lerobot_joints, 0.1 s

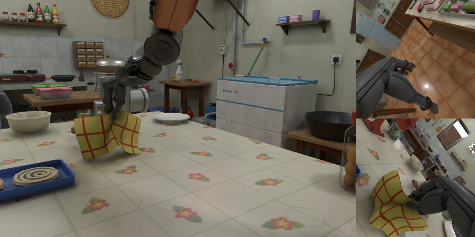R joints 53 37 -34 93 -34 -21 44, 193 -774 104, 7 -22 -97, 27 -93 24, 0, tips 12 32 104, 18 44 106, 3 45 105, -10 38 102. L joints -43 51 -35 81 -11 26 28, 614 -6 242, 0 0 -100, -100 0 0, 81, tips 13 10 103, 18 -89 104, 3 -89 105, -11 -90 102. Torso joints 107. Camera 437 -160 232, -56 -80 -21, -82 57 1
{"right_j1.pos": 53.0, "right_j2.pos": 36.8, "right_j3.pos": -34.0, "right_j4.pos": 92.9, "right_j5.pos": -33.8, "right_j6.pos": -20.6, "right_j7.pos": 43.6, "right_grip.pos": 0, "right_thumb_x.pos": 12.2, "right_thumb_y.pos": 31.7, "right_thumb_z.pos": 104.5, "right_index_x.pos": 17.6, "right_index_y.pos": 44.2, "right_index_z.pos": 105.9, "right_middle_x.pos": 3.1, "right_middle_y.pos": 44.8, "right_middle_z.pos": 105.1, "right_ring_x.pos": -10.5, "right_ring_y.pos": 38.5, "right_ring_z.pos": 102.5, "left_j1.pos": -43.2, "left_j2.pos": 50.7, "left_j3.pos": -34.7, "left_j4.pos": 80.6, "left_j5.pos": -10.7, "left_j6.pos": 26.2, "left_j7.pos": 28.0, "left_grip.pos": 100, "left_thumb_x.pos": 12.6, "left_thumb_y.pos": 10.3, "left_thumb_z.pos": 103.3, "left_index_x.pos": 17.8, "left_index_y.pos": -89.0, "left_index_z.pos": 104.3, "left_middle_x.pos": 3.4, "left_middle_y.pos": -89.5, "left_middle_z.pos": 105.3, "left_ring_x.pos": -10.6, "left_ring_y.pos": -90.1, "left_ring_z.pos": 102.1, "t1.pos": 107.0}

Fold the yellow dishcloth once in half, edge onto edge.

{"right_j1.pos": 46.9, "right_j2.pos": 39.6, "right_j3.pos": -42.2, "right_j4.pos": 100.4, "right_j5.pos": -21.3, "right_j6.pos": -33.2, "right_j7.pos": 35.9, "right_grip.pos": 0, "right_thumb_x.pos": 12.6, "right_thumb_y.pos": 33.8, "right_thumb_z.pos": 104.2, "right_index_x.pos": 17.4, "right_index_y.pos": 42.6, "right_index_z.pos": 105.4, "right_middle_x.pos": 2.9, "right_middle_y.pos": 44.9, "right_middle_z.pos": 104.9, "right_ring_x.pos": -10.4, "right_ring_y.pos": 39.3, "right_ring_z.pos": 102.4, "left_j1.pos": -43.1, "left_j2.pos": 50.7, "left_j3.pos": -34.6, "left_j4.pos": 80.5, "left_j5.pos": -10.7, "left_j6.pos": 26.2, "left_j7.pos": 27.9, "left_grip.pos": 100, "left_thumb_x.pos": 12.6, "left_thumb_y.pos": 10.3, "left_thumb_z.pos": 103.3, "left_index_x.pos": 17.8, "left_index_y.pos": -89.0, "left_index_z.pos": 104.3, "left_middle_x.pos": 3.4, "left_middle_y.pos": -89.5, "left_middle_z.pos": 105.3, "left_ring_x.pos": -10.6, "left_ring_y.pos": -90.1, "left_ring_z.pos": 102.1, "t1.pos": 107.0}
